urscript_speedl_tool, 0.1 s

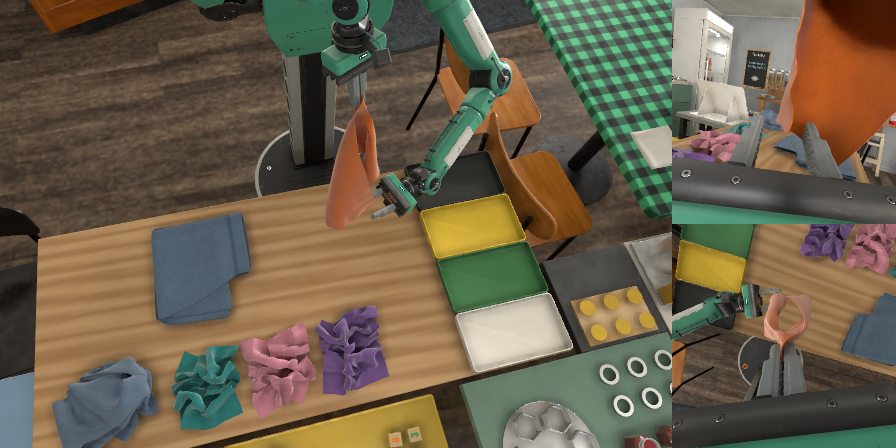R 65 697 577, 13 98 -16, -77 0 -63, 2. L 126 1087 536, -80 -26 -54, -56 0 83, 42. Base. Camera 1293, 3 91 41, 100 -3 0

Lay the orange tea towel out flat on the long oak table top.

speedl(in_tool([0.000, 0.000, 0.000, 0.00, 0.00, 0.00]), a=5) # right
rq_move(248) # right
speedl(in_tool([0.024, 0.005, 0.007, 0.00, 0.00, 0.00]), a=5) # left
rq_move(158) # left
set_base([0.000, 0.000, 0.00])
